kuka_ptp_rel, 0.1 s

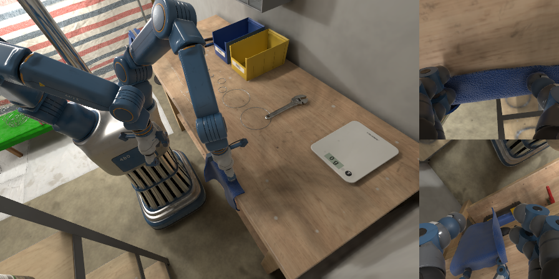R joints -38 43 5 99 -22 55 -89, 380 120 105, 0 0 -100, -84 54 0, 50, tips 0 -37 116, 16 35 118, -15 35 117. L joints 21 38 14 95 135 -53 11, 502 304 24, -1 10 -99, 99 -14 -2, 83, tips 0 53 116, 15 -52 118, -15 -52 118. Torso joints 160. Camera 825 170 642, -58 18 -80, 47 87 -14

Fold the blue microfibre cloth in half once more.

R: GRIP(50.0)
L: GRIP(81.3)
